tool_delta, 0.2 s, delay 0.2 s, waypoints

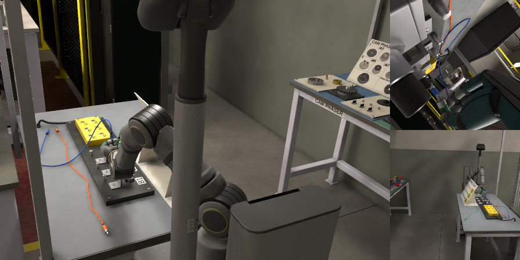R -241 683 1289, 26 -1 96, -96 10 26, 6, tips 13 29 105, 18 49 105, 4 46 105. Base. Camera 1702, 2 43 90, 100 -5 0

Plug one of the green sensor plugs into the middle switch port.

R509498505501488504494t501509497i500495498m500496498 B500500500
